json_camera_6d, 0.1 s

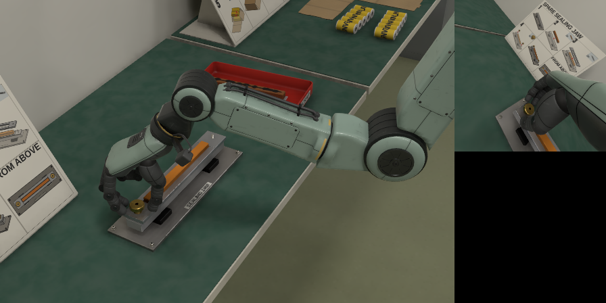R -169 98 1219, 4 79 61, -100 -1 7, 37, tips 19 28 148, 31 84 150, 8 84 150, -13 48 80. Camera 1737, -4 -79 -61
{"arm": {"position": [-0.169, 0.098, 1.219], "rotation": [-0.067, 0.614, -0.787, -0.997, -0.013, 0.074], "gripper": 0.037, "thumb": [0.019, 0.028, 0.148], "index": [0.031, 0.084, 0.150], "middle": [0.008, 0.084, 0.150], "ring": [-0.013, 0.048, 0.080]}}

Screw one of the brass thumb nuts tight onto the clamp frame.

{"arm": {"position": [-0.169, 0.098, 1.220], "rotation": [0.159, 0.594, -0.789, -0.987, 0.125, -0.105], "gripper": 0.037, "thumb": [0.020, 0.027, 0.148], "index": [0.031, 0.084, 0.150], "middle": [0.008, 0.085, 0.150], "ring": [-0.013, 0.048, 0.080]}}
